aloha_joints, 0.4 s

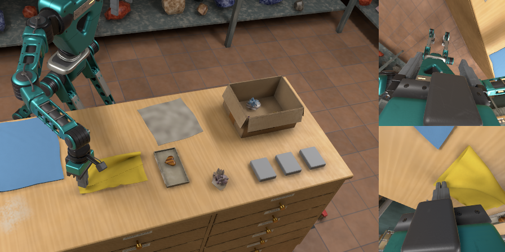R joints 93 65 -91 47 -93 85 -23, 493 -618 34, 10 -8 -99, -8 99 -9, 2. L joints 145 11 -93 89 -36 98 -99, 283 -21 317, 0 0 -100, 0 -100 0, 94. Torso joints 132. Camera 1009 -1305 1319, -18 64 -74, 90 42 14
[2.527, 0.187, -1.617, 1.548, -0.629, 1.713, -1.730, 1.00, 1.628, 1.129, -1.589, 0.818, -1.623, 1.488, -0.397, 0.02, 0.132]

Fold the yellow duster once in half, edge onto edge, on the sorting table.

[2.527, 0.188, -1.617, 1.548, -0.629, 1.713, -1.730, 1.00, 1.595, 1.138, -1.591, 0.816, -1.637, 1.410, -0.403, 0.05, 0.132]
